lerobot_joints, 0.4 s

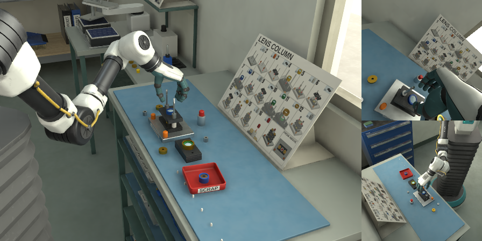R joints 30 1 82 -28 -85 46, 566 -318 997, 3 -2 -100, 64 -77 3, 35, tips 15 22 124, 21 72 126, 4 72 125, -13 73 122, -27 74 109. Torso joints 459. Base. Camera -526 -709 1593, 82 27 -51, 31 -95 1
{"j1.pos": 29.7, "j2.pos": 0.8, "j3.pos": 81.9, "j4.pos": -28.0, "j5.pos": -84.7, "j6.pos": 46.0, "grip.pos": 37, "thumb_x.pos": 15.2, "thumb_y.pos": 21.7, "thumb_z.pos": 124.2, "index_x.pos": 20.9, "index_y.pos": 72.1, "index_z.pos": 125.6, "middle_x.pos": 3.9, "middle_y.pos": 71.9, "middle_z.pos": 125.0, "ring_x.pos": -12.9, "ring_y.pos": 73.1, "ring_z.pos": 122.1, "little_x.pos": -27.4, "little_y.pos": 74.2, "little_z.pos": 109.0, "t1.pos": 459.1, "forward.pos": 0.0, "left.pos": 0.0, "turn_left.pos": 0.0}

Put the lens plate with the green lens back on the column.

{"j1.pos": 28.1, "j2.pos": 4.3, "j3.pos": 91.0, "j4.pos": -24.4, "j5.pos": -91.4, "j6.pos": 42.5, "grip.pos": 63, "thumb_x.pos": 15.2, "thumb_y.pos": 8.7, "thumb_z.pos": 124.2, "index_x.pos": 20.9, "index_y.pos": 84.1, "index_z.pos": 125.6, "middle_x.pos": 3.9, "middle_y.pos": 84.9, "middle_z.pos": 125.0, "ring_x.pos": -13.0, "ring_y.pos": 85.1, "ring_z.pos": 122.1, "little_x.pos": -26.4, "little_y.pos": 84.2, "little_z.pos": 109.0, "t1.pos": 459.1, "forward.pos": 0.0, "left.pos": -0.1, "turn_left.pos": 0.0}
